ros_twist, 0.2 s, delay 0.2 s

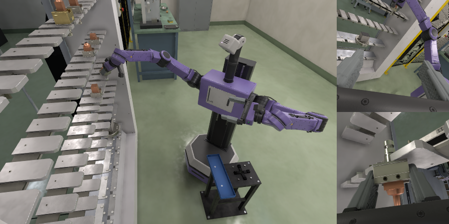R 544 -642 1130, 7 -74 -67, 100 8 0, 52. L 444 150 1157, 7 -99 -14, -91 -12 39, 94. Camera 1131 328 1706, -59 -46 -66, -61 79 0

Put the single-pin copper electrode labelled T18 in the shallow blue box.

right_twist: {linear: {x: 0.001, y: 0.000, z: 0.025}, angular: {x: 0.00, y: 0.00, z: 0.00}}
right_gripper: {position: 0.042}
left_twist: {linear: {x: 0.000, y: 0.000, z: 0.000}, angular: {x: 0.00, y: 0.00, z: 0.00}}
left_gripper: {position: 0.094}
